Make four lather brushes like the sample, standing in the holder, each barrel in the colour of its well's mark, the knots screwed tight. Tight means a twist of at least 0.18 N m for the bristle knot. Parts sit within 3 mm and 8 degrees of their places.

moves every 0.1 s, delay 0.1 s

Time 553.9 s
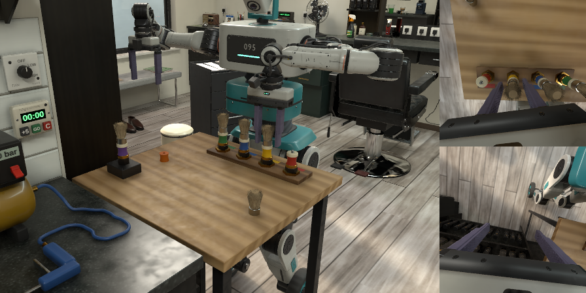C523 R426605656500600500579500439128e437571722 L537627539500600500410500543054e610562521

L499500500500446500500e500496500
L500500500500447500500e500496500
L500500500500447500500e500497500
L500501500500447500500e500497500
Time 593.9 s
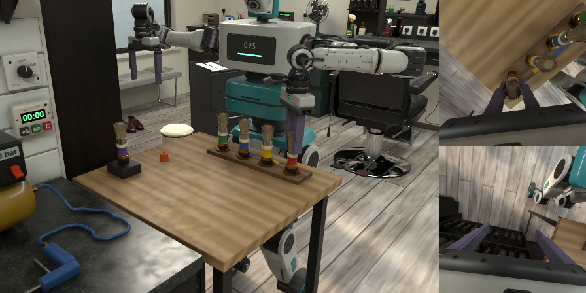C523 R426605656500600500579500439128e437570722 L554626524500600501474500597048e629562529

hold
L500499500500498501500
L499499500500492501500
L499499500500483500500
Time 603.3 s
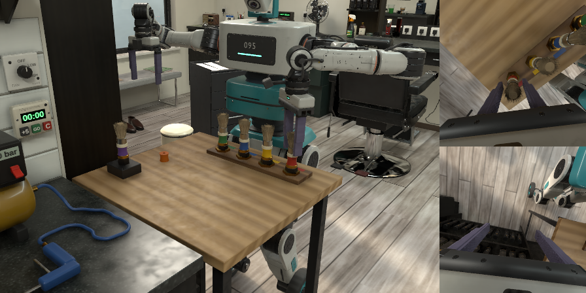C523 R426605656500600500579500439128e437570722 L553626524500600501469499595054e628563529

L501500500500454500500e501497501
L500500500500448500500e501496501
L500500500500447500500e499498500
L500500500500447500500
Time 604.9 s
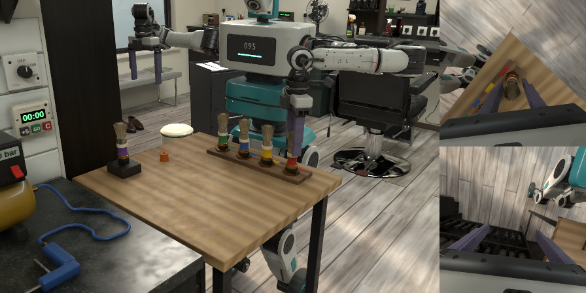C523 R426605656500600500579500439128e437571722 L554626523500600499524499403054e629561529

L501501500501447500500e501498501
L500501500500447500500e501497500
L500500500500447500500e500498500
L500500501500447500500
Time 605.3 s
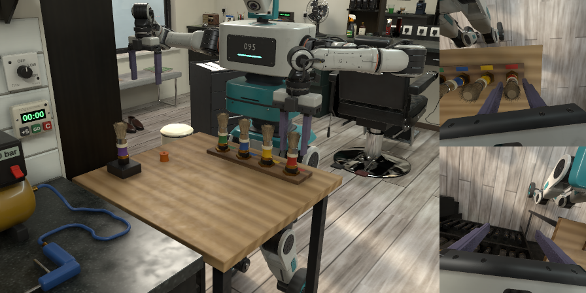C523 R426605656500600500579500439128e437571722 L554627523501600500587499450054e629561529

L500499500500447500500
L500499500500447500500
L500500500500447500500
L500500500500447500500e501497501
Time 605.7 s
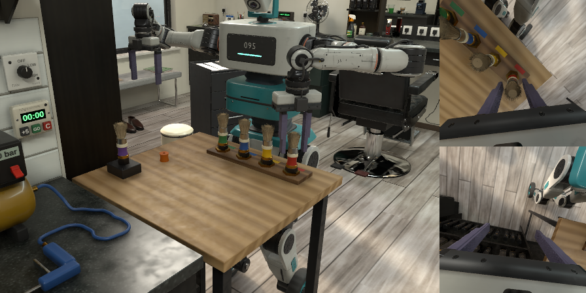C523 R427605656500600500579500439128e437570722 L554626524501600500596499529054e629561529

L500500500500448501500
L499499500500458500500
L500499500500471500500
L500500500500484500500
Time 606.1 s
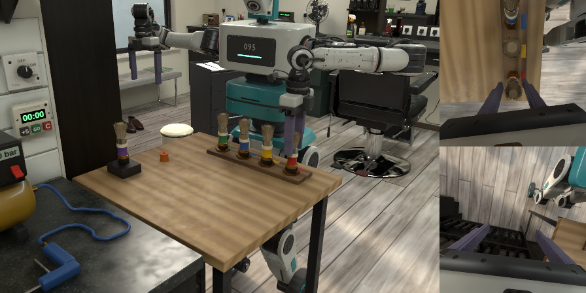C523 R426605656500600500579500439128e437571722 L554626524500600501551499586054e629560529

hold
hold
L500500500500501500495
hold
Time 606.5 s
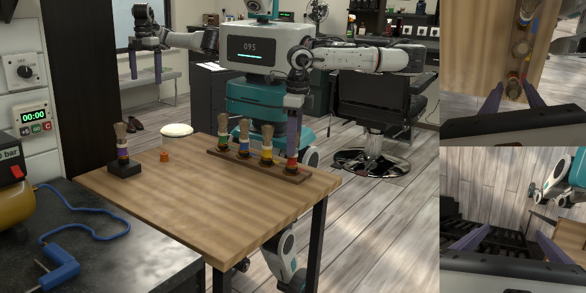C523 R426605656500600500579500439128e437571722 L554626524500600501538499592054e629561529

hold
L500500500500500500495
hold
L500500500500500500495
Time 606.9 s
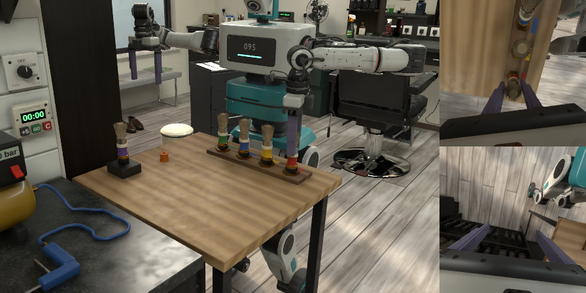C523 R427605656500600500579500439128e437571722 L554626524500600501539499592044e629561529

hold
L500500500500500500495
hold
hold
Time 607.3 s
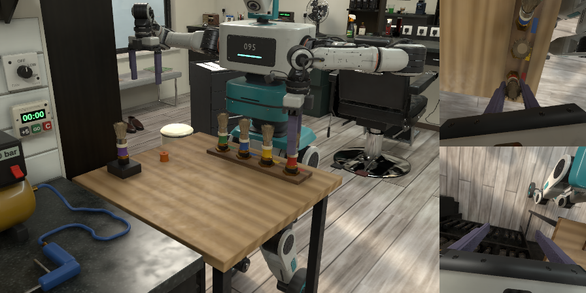C523 R426605656500600500579500439128e437571722 L554626524500600501539499592037e629561529

hold
L500500500500500500495
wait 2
L500500500500509500500
L500500500500519500500
L500500500500527500500
L500500500500534500500
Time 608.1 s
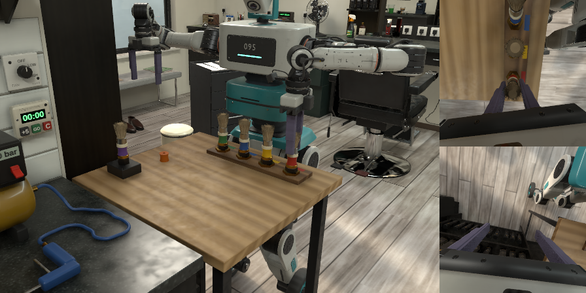C523 R426605656500600500579500439128e437571722 L554626524500600500556500583037e629561529

L500500500500537500500e500498500
L500500500500537500500e500497500
L500500500500537500500
L500500500500537500500
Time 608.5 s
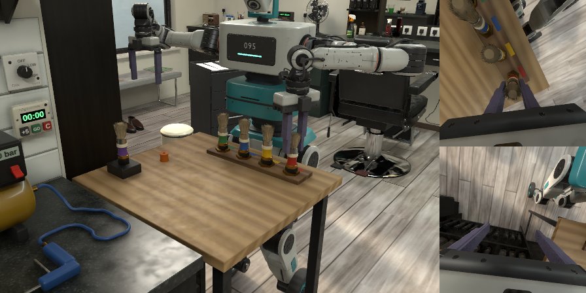C523 R427605656500600500579500439128e437571722 L554626524500600500591500541037e629560529

L501501500500537499500
L501501500500537499500
L501501500500538500500
L501501500500538500500
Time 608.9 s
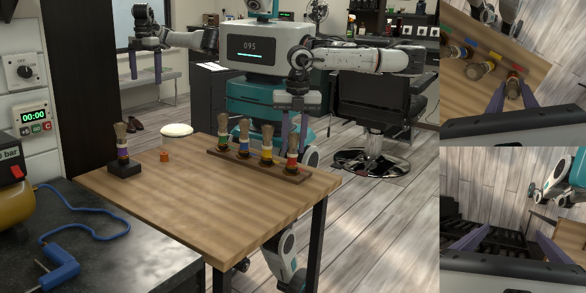C523 R426605656500600500579500439128e437571722 L554626524500600500600500492037e629561529

L501501500500537499500e500497500
L501501500500537499500
L501501499500537499500
L500502499500537499500
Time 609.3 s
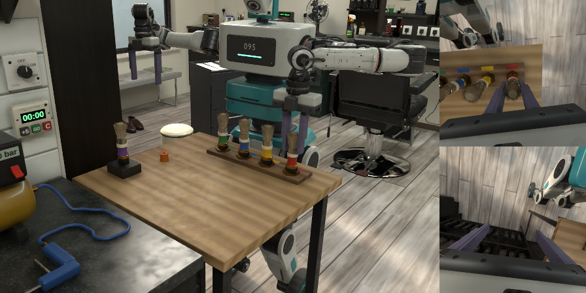C523 R426605656500600500579500439128e437571722 L554626524500600500579500439037e629561529

L500501499499538499500
L500501499499538500500
L500501499499537500500
L500502499499537500500e499498500
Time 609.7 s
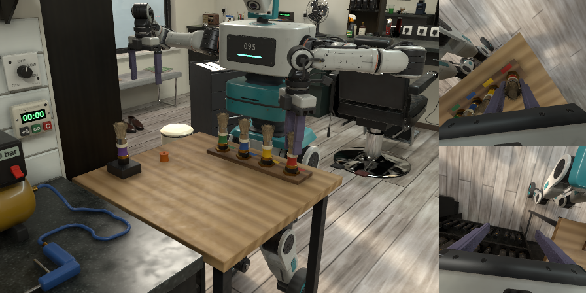C523 R426605656500600500579500439128e437571722 L554626523500600500527500404037e629562529

L500502500500538500500e499497500
L500502500500536500500
L500502500500530500500
L500501500500523500500
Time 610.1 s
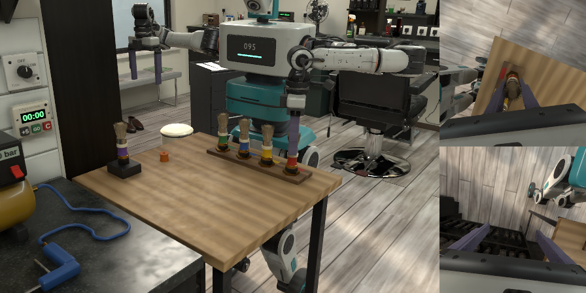C523 R426605656500600500579500439128e437571722 L554627523500600500474500403037e629561529

L500501500500514500500
hold
hold
hold
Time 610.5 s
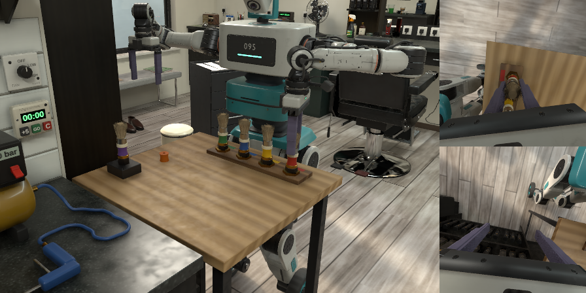C523 R426605656500600500579500439128e437571722 L554627524500600500459500409037e629562529

hold
hold
hold
hold
L500501500500501500525
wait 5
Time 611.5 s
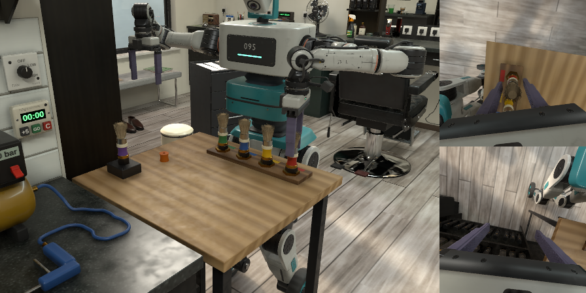C523 R426605656500600500579500439128e437571722 L554627524500600500458500409058e629562529

hold
hold
L500496500
L500490500
L500480500
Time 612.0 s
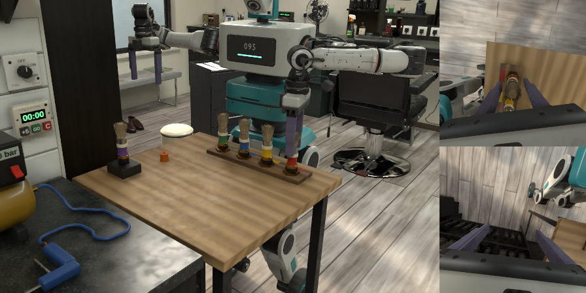C523 R426605656500600500579500439128e437571722 L554626524500600500458500409062e629562529

L501471500
L501464500
L499461500500500500540
L486465495500502500540e482483493
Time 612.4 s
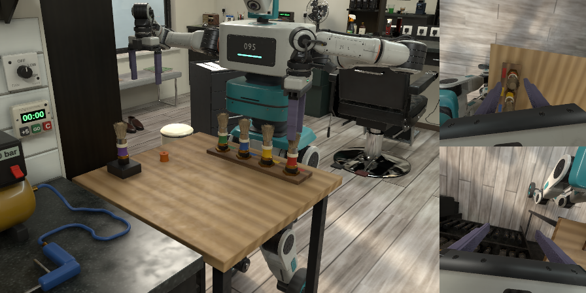C523 R427605656500600500579500439128e437571722 L554612524499600500458499409062e628559529

L472474489500504499540
L463484487500505499540
L460492487500506500535
L459496489500506500500
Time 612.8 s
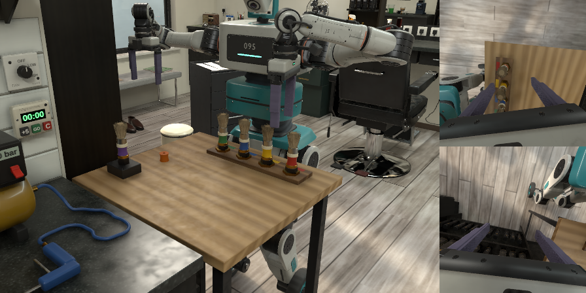C523 R426605656500600500579500439128e437571722 L544602520500600500453500412102e617552525

L459496490500506501500
L459496489499506501500e462491495
L461495488499506501500e463491498
L466494488499506501500
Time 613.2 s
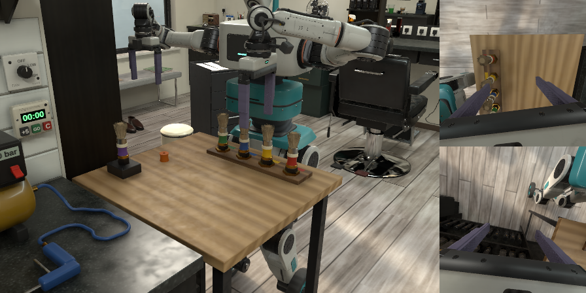C523 R426605656500600500579500439128e437571722 L523600514500600500444501417128e599548521

L471495488499505501500
L479497491499503500500
L486498496499502500500
L493499498
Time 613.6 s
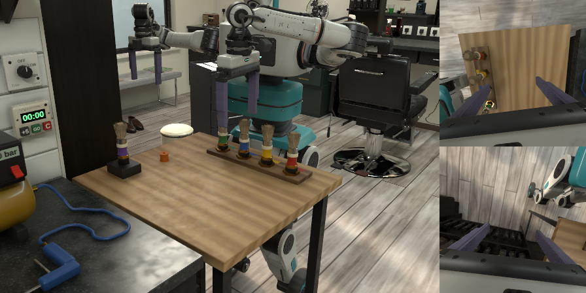C523 R426605656500600500579500439128e437571722 L512598510501600500439501421128e585547521

hold
hold
hold
hold
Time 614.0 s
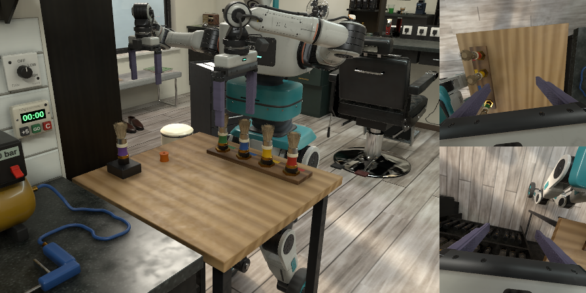C523 R427605656500600500579500439128e437571722 L511598510500600500439500421128e583546521

hold
hold
hold
hold
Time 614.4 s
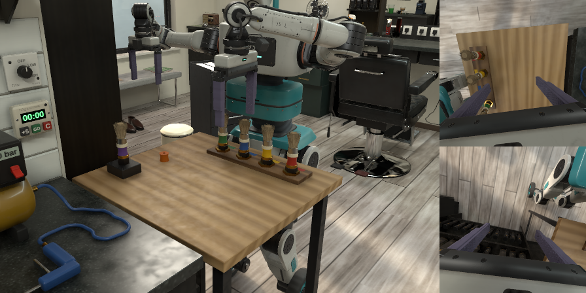C523 R426605656500600500579500439128e437571722 L511598510500600499439500421128e583546521

hold
hold
hold
hold
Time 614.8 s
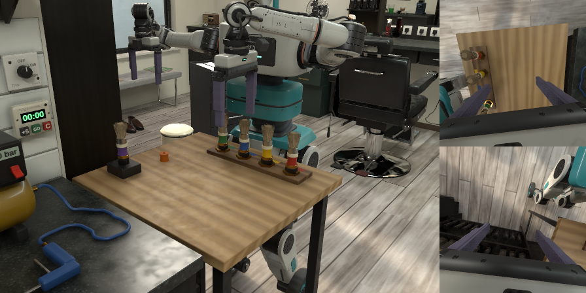C523 R426605656500600500579500439128e437571722 L511598510500600499439500421128e583546521

done
